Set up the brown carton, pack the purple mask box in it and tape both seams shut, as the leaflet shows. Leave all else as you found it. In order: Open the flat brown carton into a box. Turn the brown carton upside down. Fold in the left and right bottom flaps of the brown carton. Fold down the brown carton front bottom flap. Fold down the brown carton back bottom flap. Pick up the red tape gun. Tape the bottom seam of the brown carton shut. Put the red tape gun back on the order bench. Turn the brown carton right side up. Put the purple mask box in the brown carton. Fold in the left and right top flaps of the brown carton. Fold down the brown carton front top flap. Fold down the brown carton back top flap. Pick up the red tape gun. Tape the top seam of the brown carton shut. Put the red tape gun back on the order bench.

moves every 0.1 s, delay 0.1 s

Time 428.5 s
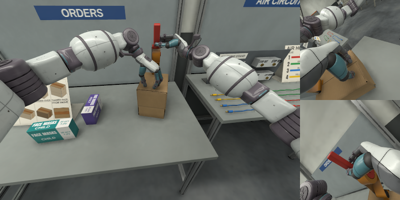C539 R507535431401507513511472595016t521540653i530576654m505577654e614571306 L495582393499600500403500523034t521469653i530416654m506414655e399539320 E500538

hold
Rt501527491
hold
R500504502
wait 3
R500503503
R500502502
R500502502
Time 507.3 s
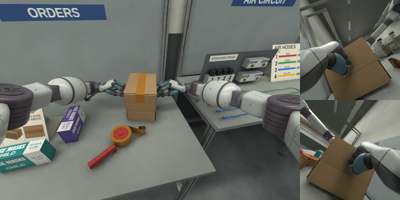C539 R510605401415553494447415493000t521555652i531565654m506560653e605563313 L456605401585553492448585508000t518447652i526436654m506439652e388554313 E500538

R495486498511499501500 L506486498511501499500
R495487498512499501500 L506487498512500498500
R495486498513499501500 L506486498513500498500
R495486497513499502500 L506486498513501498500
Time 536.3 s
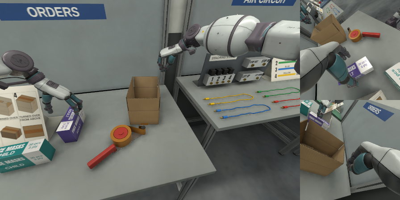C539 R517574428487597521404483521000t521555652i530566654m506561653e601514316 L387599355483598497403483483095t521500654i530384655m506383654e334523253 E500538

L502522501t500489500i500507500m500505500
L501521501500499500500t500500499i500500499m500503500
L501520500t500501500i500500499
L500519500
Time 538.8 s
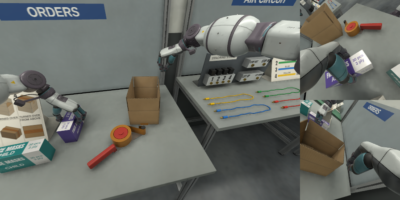C539 R517574428487597521404483521000t521555652i530566654m506561653e601514316 L388618356483598497403483482061t521486653i530406654m506403655e335528256 E500538

Lm500505500
Lt500494500i500503500m500501500
Lt501482499i500511499m500504499
Lt502471496i500517497m500507497
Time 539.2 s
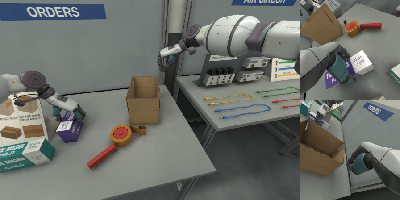C539 R517574428487597521404483521000t521555652i530566654m506561653e601514316 L388618356483598497403483482060t521488653i530405655m506408655e335528256 E500538

Lt502469495i500518496m500510497
Lt502469495i499520496m500513497
hold
hold
Lt502469494
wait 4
L499501501
hold
L500501500
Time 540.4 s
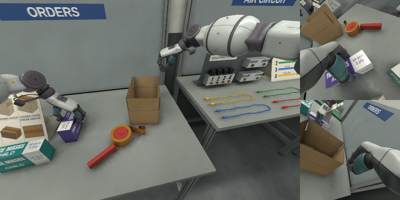C539 R517574428487597521404483521000t521555652i530566654m506561653e601514316 L388618356483599497403483482053t521483653i529409655m505409655e335528257 E500538

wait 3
L500499500e501496501
L500496500
L500491501
L500486500
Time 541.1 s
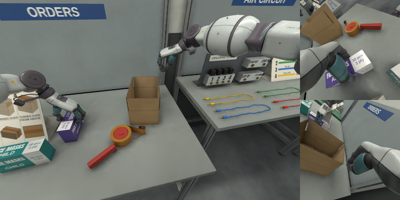C539 R517574428487597521404483521000t521555652i530566654m506561653e601514316 L388617356483598497403483482053t521483653i529409655m505409655e335527256 E500538

L501481500
L502477500
L503472501
L504468501t501470494m501512496
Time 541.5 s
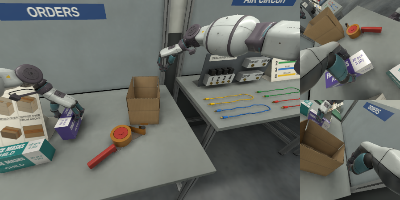C539 R517574428487597521404483521000t521555652i530566654m506561653e601514316 L388610356483598497403483482053t521483653i529409655m505409655e334526255 E500538

L507465501e502488501
L510462502
L513462504500501500500
L515463505
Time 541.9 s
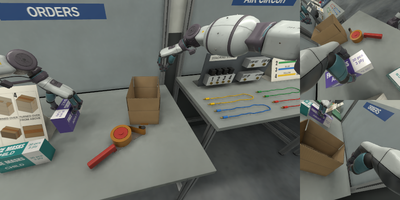C539 R517574428487597521404483521000t521555652i530566654m506561653e601514316 L391596356483598497403483482053t521482653i529409655m505409655e335521255 E500538

L518465507499501500500
L520466508499501500500e509483513
L522467508500502500500
L525468509
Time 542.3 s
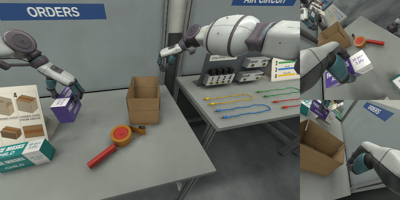C539 R517574428487597521404483521000t521555652i530566654m506561653e601514316 L397582359483598497403483483053t521482653i529409655m505409655e337516259 E500538

L527472509500502500500
L529473510
L530475511500502500500e517482520
L531477512
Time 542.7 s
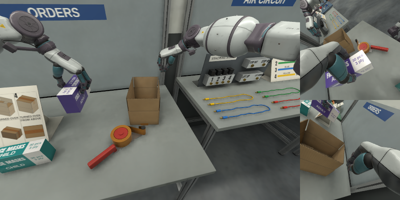C539 R517575428487597521404483521000t521555652i530566654m506561653e601514316 L408570363483599498402483486053t521482653i529409655m505409655e342510266 E500538

L533480513500502500500
L534483513500502500500
L535486513500502500500
L536487513501502500500
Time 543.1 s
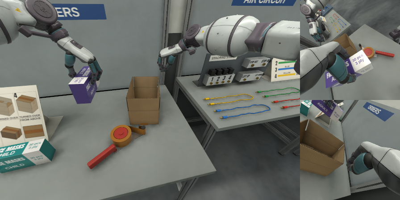C539 R517574428487597521404483521000t521555652i530566654m506561653e601514316 L421561368483598498402482489053t521482653i529409655m505409655e350503275 E500538

L536489514501502500500e523487522
L537491514500502500500
L538493514500502500500
L538496514500502500500
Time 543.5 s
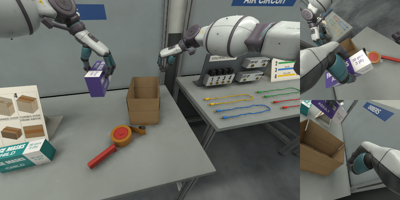C539 R517574429487597521404483521000t521555652i530566654m506561653e601514316 L438556375482598498402482492053t521482653i529409655m505409655e360499285 E500538

L537497515501502499500
L537499514501502499500
L536501513501502500500e528495520
L536502513
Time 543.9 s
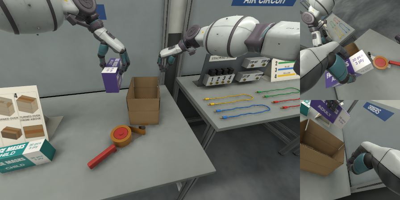C539 R517575428487597521404483521000t521555652i530566654m506561653e600514316 L452554380483598499402483495053t521482653i529409655m505409655e371497295 E500538

L535503513500502500500
L533503512
L529504510501502500500
L526504509
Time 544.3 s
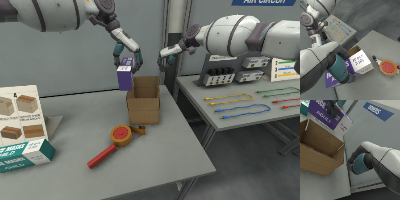C539 R517574428487597521404483521000t521555652i530566654m506561653e600514316 L469555386482598499402482498053t521482653i529409655m505409655e384496303 E500538

L522504508
L520503508500501499500
L517502507
L515502506501501500500
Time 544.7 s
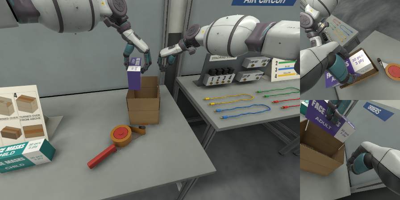C539 R517574428487597521404483521000t521555652i530566654m506561653e601514316 L479557390483598499402483499053t521482653i529409655m505409655e392497309 E500538

L512502504
L509501503
L507501502
R500500500 L505500501
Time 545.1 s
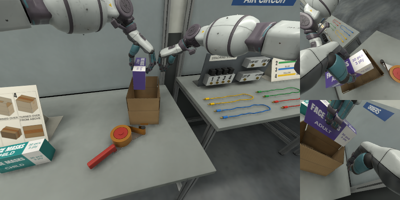C539 R517574428487597521404483521000t521555652i530566654m506561653e600514316 L484558392482598500402482500053t521482653i529409655m505409655e396498311 E500538

hold
hold
hold
hold
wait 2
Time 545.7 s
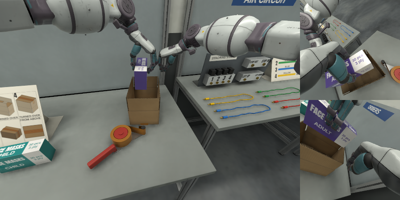C539 R517574428487597521404483521000t521555652i530566654m506561653e601514316 L486558393483598500402483500053t521482653i529409655m505409655e397498311 E500538

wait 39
L500502500
L500505500e501499500
L500509500
L500512500
L500518500
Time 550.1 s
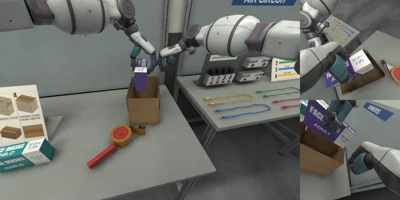C539 R517574428487597521404483521000t521555652i530566654m506561653e601514316 L486560393483598500402483500053t521482653i529409655m505409655e398497311 E500538

L500522500
L500525500
L500525500
L500525499
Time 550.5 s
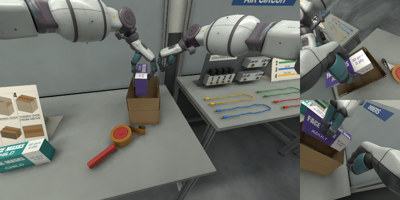C539 R518574428487597521404483521000t521555652i530566654m506561653e601514315 L486569393482598500402482500053t521482653i529409655m505409655e397501313 E500538

L500525499
L500527499500501500500
L500526500
L500526500
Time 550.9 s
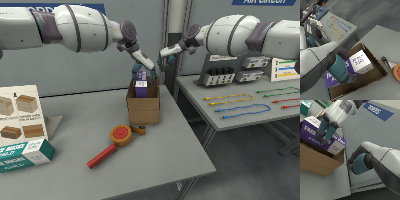C539 R518574428487597521404483521000t521555652i530566654m506561653e601514316 L485580393482598500402482500053t521482653i529409655m505409655e396507314 E500538

L500525500
L499525501e501509503
L499526500
L499526500
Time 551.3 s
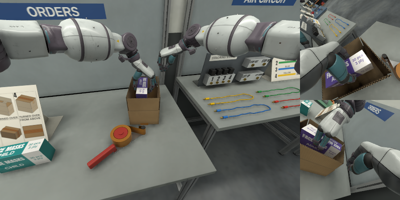C539 R518574428487597521404483521000t521555652i530566654m506561653e601514315 L485591393482598500402482501053t521482653i529409655m505409655e396512315 E500538

L499527500
L499525500
L500523500
L500522500
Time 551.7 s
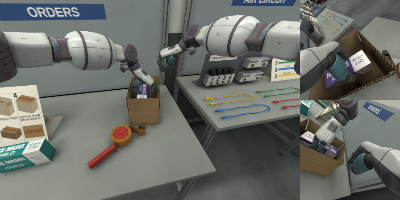C539 R517574428487597521404483521000t521555652i530566654m506561653e601514316 L485603393482598500402482501053t521482653i529409655m505409655e396517316 E500538

L500519500
L500516500
L500514500
L500511500
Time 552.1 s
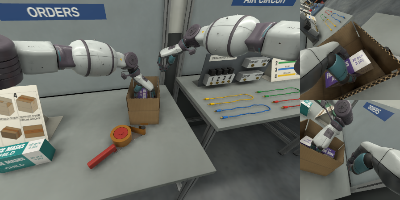C539 R517574428487597521404483521000t521555652i530566654m506561653e601514316 L485611393482598500402482501053t521482653i529409655m505409655e397522317 E500538

L500508500
L500505499
L500503499t500470494i501520495
L501501500
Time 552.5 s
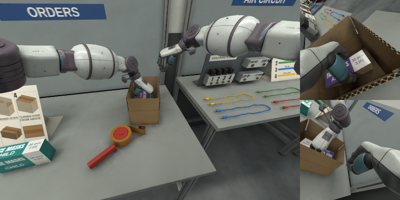C539 R518574428487597521404483521000t521555652i530566654m506561653e601514316 L485615393482598500402482501053t521482653i529409655m505409655e397524318 E500538

hold
hold
hold
Lt503470495i499519496m500513496
L500500500
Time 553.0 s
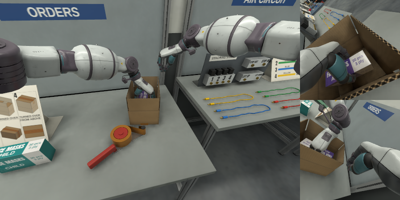C539 R517574428487597521404483521000t521555652i530566654m506561653e601514316 L485616393483598500402483501053t519483653i531409654m506408655e397524318 E500538

L500502500
L500503500
L500502500
L500502500
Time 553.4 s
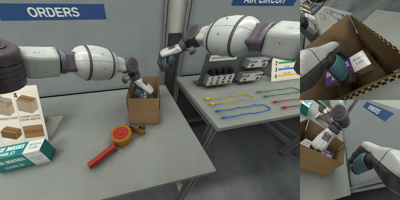C539 R518574428487597521404483521000t521555652i530566654m506561653e601514316 L485616393483598500402483501053t520483653i530409655m506409655e397525318 E500538

L500503500
L500500500
hold
L500500500
Lt504469495
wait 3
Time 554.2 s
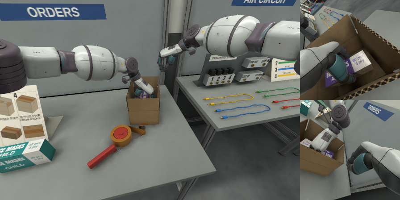C539 R517574428487597521404483521000t521555652i530566654m506561653e601514316 L485616393483598500402483501053t520483653i530410655m506409654e397525318 E500538

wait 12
Lt504473496i499516496m500510497
Lt501489499i500507499m500504499
Lt499500500i501500500m500499500
Lt500501500i500499500
Li500499500m500499500
Lt500500499i500499500m500499500
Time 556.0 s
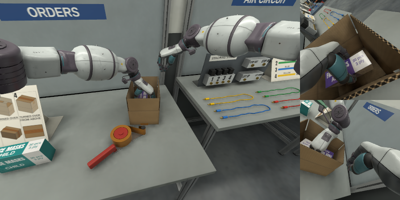C539 R517574428487597521404483521000t521555652i530566654m506561653e601514316 L485616393483598500402483501057t521485653i530408655m506408655e397525318 E500538

Lt500501500i500498500m500498500
Lt500504500i500493500m500492500
Lt500507500i500488500m500489500
Lt501507500i500490500
Lt501502500i500495500
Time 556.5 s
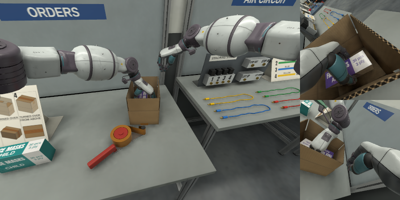C539 R518574428487597521404483521000t521555652i530566654m506561653e601514316 L485616393483598500402483501072t521491653i530398655m506398655e397525318 E500538

Lt501498500
Lt500496500
hold
Lt500498500
L500499500
L500496499
L500492499
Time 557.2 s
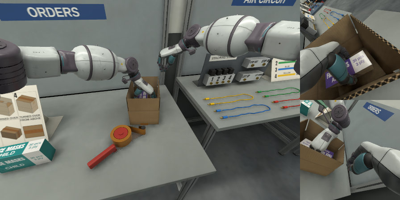C539 R517574428487597521404483521000t521555652i530566654m506561653e601514316 L485616393482598500402482501073t521489653i530396655m506396655e397525318 E500538

L500489500
L500484500
L500480500t500498500m500501500
L500476501t500495500i500504500m500505500
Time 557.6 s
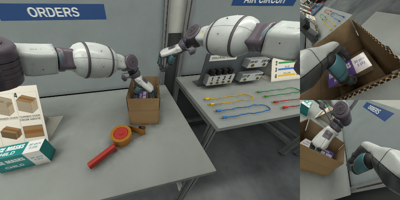C539 R518574428487597521404483521000t521555652i530566654m506561653e601514316 L485612393483598500402483501073t521489653i530396655m506396655e396522317 E500538

L499473501t500494500
L499471501t500495500i500505500m500505500
L499470501t500496500i500505500m500505500
R499500500 L499471500t500496500i500505500m500505500
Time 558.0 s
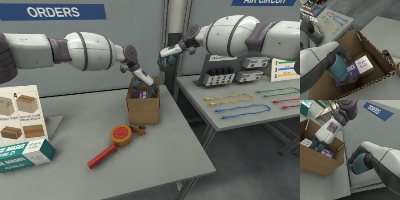C539 R518574428487597521404483521000t521555652i530566654m506561653e601514316 L485600393483598501402483501063t522484653i530400655m506400655e396517316 E500538

R497499501 L498472498i500505500m500505500
R493498503 L499473495t500496500i500505500m500505500
R490498504 L499475492499500499500t500496500i500506500m500505500
R486498505 L500477487499500498500i500506500m500505500
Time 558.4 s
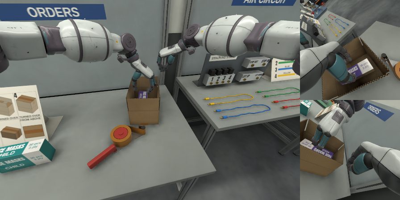C539 R516574429487597521404482521000t521555652i530566654m506561653e599514316 L484588392483598501402483501053t522480653i530406655m506407655e394511314 E500538

R484497506 L500480483500500497500t500496500i500506500m500505500
R481496507 L501481479500500496500t500496500i500506500m500505500e483488488
R480497507 L501482475500499496500i500506500m500505500
R480498506 L501485471499500497500t499496500i500506500m500505500
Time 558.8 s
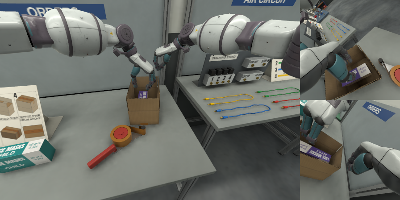C539 R510573431487597521404483521000t521555652i530566654m506561653e593514319 L485580385487599501401487501042t522475653i530413655m506413655e389507310 E500538

R480501505 L501488467499500498500t499496500i500506500m500505500
R480502505 L501491465t500496500i500506500m500505500
R480504504 L501493464500500499500t500496500i500506500m500505500
R481506502 L501498466t500495500i500506500m500505500
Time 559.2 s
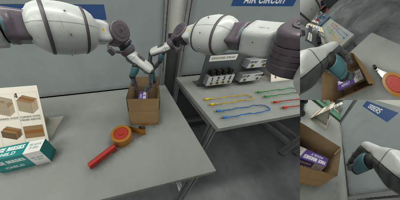C539 R501573434487597521404483521000t521555652i530566654m506561653e586515322 L486574372489599501401489500030t521471653i530421655m506419655e381503304 E500538

R481509501 L500502470t500495500i500506500m500506500
R484512500 L499508477t500495500i500507500m500506500
R485515499 L500514484t500495500i500507500m500506500
R488517499 L501520492499500501500t500495500i500507500m500506500
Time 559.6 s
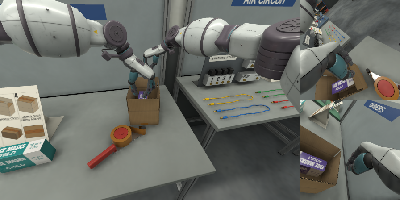C539 R493577434487597521404483521000t521555652i530566654m506561653e580517324 L486575359490599501401490500018t521466653i530428655m506426655e375501299 E500538

R490518499 L501523498t500495500i500505499m500506500e502505503
R494517499 L501522501t500495500m500506500
R497517499 L500519501t500495500
R499512500 L500515501t500495500
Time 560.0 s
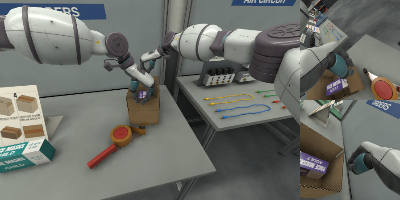C539 R489583433487597521404483521000t521555652i530566654m506561653e578520325 L486583357489599500401489500005t522460653i530436654m506433655e375503300 E500538

R500510499 L500512500t500495500
R500506500 L500508500t500495500
R500505500 L500505500t500495500
Lt500495500
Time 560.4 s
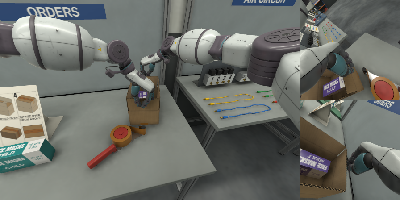C539 R489588433487597521404483521000t521555652i530566654m506561653e579522325 L486588357489599500401489500000t522454653i530436654m506436655e375505301 E500538

R500501500 L500501500t500495498i499503499m500502499
Lt501486495i499510497m500505498
Lt502476490i499517493m501508496
Lt503473488i499519491m501508495
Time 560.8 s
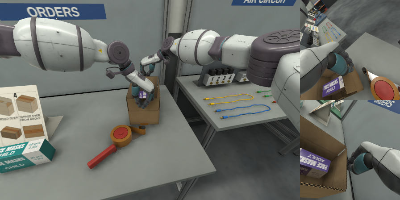C539 R489588434487597521404483521000t521555652i530566654m506561653e579523325 L486589357489599500401489500000t521450653i530436654m506437654e375505301 E500538

Lm501506496
Lt504475489
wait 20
R500500494 L500500506
R500500489 L500500512
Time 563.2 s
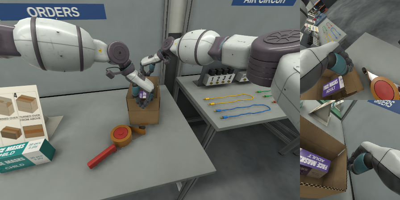C539 R489588434487597521404483521000t521555652i530566654m506561653e578523325 L486589357489599500401489500000t520447652i529436654m506440653e375505301 E500538

R500500488 L501500513
R500501489t503518493i499488495m500497498 L501501511
R500501488t502512495i499491496m500498499 L500502511
R500502487t502507498i500495498m501500500 L500503512
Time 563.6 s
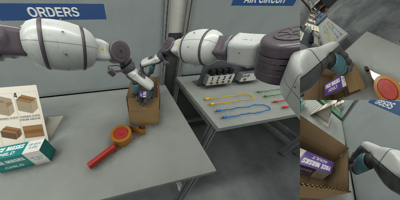C539 R489589429487597521404483522000t520555652i530566654m506561653e583520323 L486589362489599500401489500000t520447652i529436654m507440653e377507303 E500538

R500504486t502508497i500494498m500499500 L500504514
R500506485t503512496i500491497m500498499 L500505515
R500507485t502515494i499489496m500497498 L500507516
R499509486t503515494 L501509516
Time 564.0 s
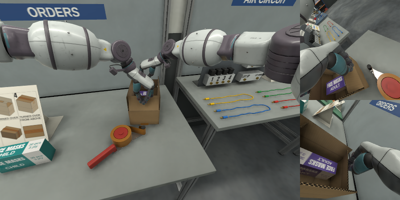C539 R489589424487597522404483522000t521555652i530567654m506562653e588518322 L486590367489599500401489500000t521447652i529436654m507440652e379509305 E500538

R499511486t503517493i499487495m501496498 L500510515
R499513487t504521491i500485494m501495498 L500512513
R499514488t504523490i500484493m501494497 L500513512
R499515490t504521490 L500513510
